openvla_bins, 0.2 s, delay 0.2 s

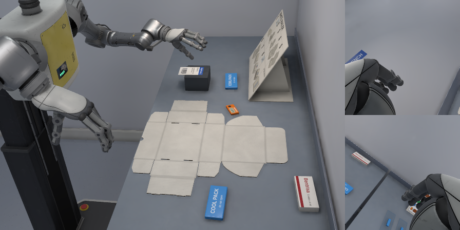R -202 54 912, 8 82 56, 98 3 -18, 104, tips 9 -10 133, 25 112 135, 7 113 135, -11 113 131. L 96 -259 1701, 77 64 10, -33 25 91, 104, tips 9 10 133, 25 -112 135, 6 -113 135, -11 -113 131. Base. Camera 988, -8 -83 -56

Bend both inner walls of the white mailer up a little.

128 128 128 128 128 128 255 128 128 128 128 128 128 128 128 128 128 128 128 117 134 134 122 109 145 255 128 128 128 128 128 128 128 128 128 128 128 128 128 128 128
